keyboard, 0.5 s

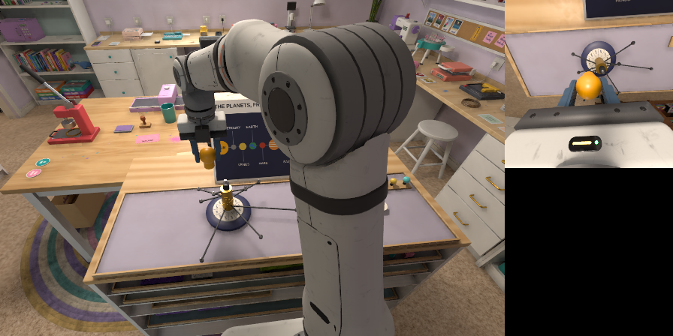R -119 411 497, 0 100 0, 99 0 14, 44. Base. Camera 658, 0 67 74, 100 0 0

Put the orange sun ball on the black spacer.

> d37 f9 s3 x10
